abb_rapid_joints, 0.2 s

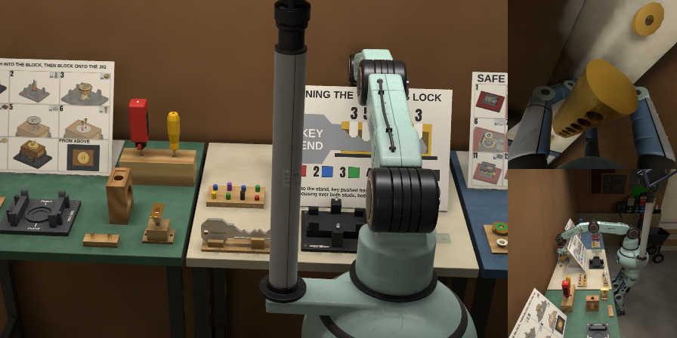R joints -3 71 40 0 64 -1, 692 33 17, 1 0 -100, 100 7 1, 41, tips 0 -27 149, 22 13 149, -29 14 149. Torso joints 319. Base. Camera -1268 192 1163, 85 5 -53, 7 -100 1
MoveAbsJ [-2.7,71.3,40.2,-0.1,64.0,-1.5], vmax, fine, tool0;
g_MoveTo 40.5;
Set_thumb [0.0,-27.0,149.0];
Set_index [22.1,13.4,149.0];
Set_middle [-28.8,14.0,148.9];
Set_torso [318.6];
Set_base [0.0,0.0,0.0];

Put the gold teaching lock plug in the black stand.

MoveAbsJ [-2.7,72.0,39.2,-0.2,64.4,-1.4], vmax, fine, tool0;
g_MoveTo 27.3;
Set_thumb [0.0,-15.5,147.5];
Set_index [10.1,7.4,145.0];
Set_middle [-24.6,10.1,148.6];
Set_base [-0.1,0.1,0.0];
